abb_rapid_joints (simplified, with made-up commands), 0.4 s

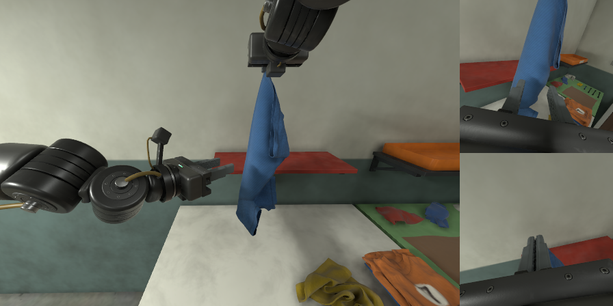R joints 151 12 -102 86 -74 -17 -16, 616 -96 1497, 99 -2 -17, -2 -100 0, 3. L joints 122 38 -99 136 -23 -42 -49, 503 18 1271, 68 -73 -7, -73 -68 0, 40. Torso joints 698. Base. Head 0 20. Camera 143 0 1435, 94 0 -34, 0 -100 0
T_ROB_R: MoveAbsJ [151.5,11.7,-102.2,86.3,-73.8,-17.5,-15.6], v10, fine, tool0;
T_ROB_R: g_MoveTo 2.6;
T_ROB_L: MoveAbsJ [122.4,38.0,-98.5,136.1,-23.0,-42.4,-48.7], v10, fine, tool0;
T_ROB_L: g_MoveTo 40.0;
Set_torso [698.0];
Set_base [0.0,0.0,0.0];
Set_head [-0.1,20.2];

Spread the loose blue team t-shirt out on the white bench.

T_ROB_R: MoveAbsJ [151.4,11.7,-102.2,86.2,-73.8,-17.5,-15.6], v10, fine, tool0;
T_ROB_L: MoveAbsJ [117.7,36.8,-96.3,133.2,-18.2,-40.6,-55.8], v50, fine, tool0;
T_ROB_L: g_MoveTo 37.0;
Set_base [0.1,0.0,0.0];
